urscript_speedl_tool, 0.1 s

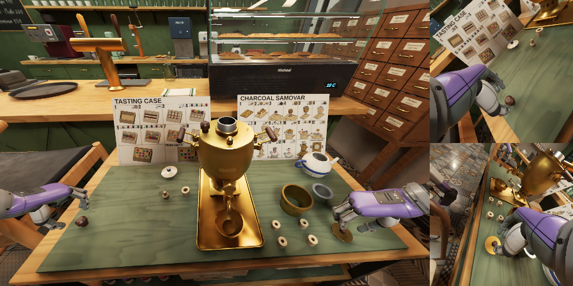R 369 410 173, 0 100 0, -94 0 33, 28, tips 15 26 124, 23 68 125, 6 68 126, -10 40 66. L -402 404 200, 0 100 0, -34 0 -94, 42, tips 15 -19 124, 24 -75 125, 6 -76 125, -10 -40 66. Base. Head -8 37. Camera 479, 0 60 80, 100 0 0

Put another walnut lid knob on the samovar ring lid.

speedl(in_tool([0.000, 0.000, 0.000, 0.00, 0.00, 0.00]), a=5) # right
rq_move(182) # right
set_thumb([0.000, 0.000, 0.000]) # right
set_index([0.000, 0.000, 0.000]) # right
set_middle([0.000, 0.000, 0.000]) # right
set_ring([0.000, 0.000, 0.000]) # right
speedl(in_tool([-0.003, -0.011, 0.093, 0.00, 0.00, 0.00]), a=5) # left
rq_move(143) # left
set_thumb([0.000, 0.000, 0.000]) # left
set_index([0.000, 0.000, 0.000]) # left
set_middle([0.000, 0.000, 0.000]) # left
set_ring([0.000, 0.000, 0.000]) # left
set_base([0.000, 0.000, 0.00])
set_head([0.00, 0.00])
